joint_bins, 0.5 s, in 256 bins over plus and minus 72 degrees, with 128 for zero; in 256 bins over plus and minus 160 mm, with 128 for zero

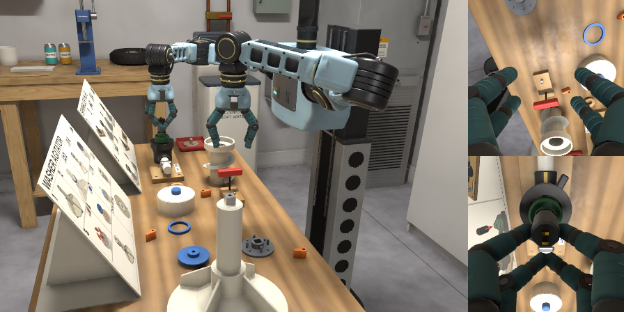R joints 94 30 -86 91 -87 95 61, 494 -98 157, 0 0 -100, -100 -1 0, 21, tips 19 -19 131, 19 18 130, -19 5 129, -19 -5 130. L joints 144 75 -125 123 -69 98 31, 370 301 229, 0 -1 -100, 97 -25 0, 59, tips 19 38 131, 19 -38 131, -19 -38 131, -19 38 131. Torso joints 622. Base. Camera 636 1230 568, -26 -89 -37, -96 27 2

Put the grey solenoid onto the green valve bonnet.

128 127 128 125 128 128 163 13 128 128 128 128 128 128 128 128 128 128 128 128 128 128 128 128 128 128 128 136 128 128 128 128 128 128 128 128 128 128 128 128 128 128 128 128
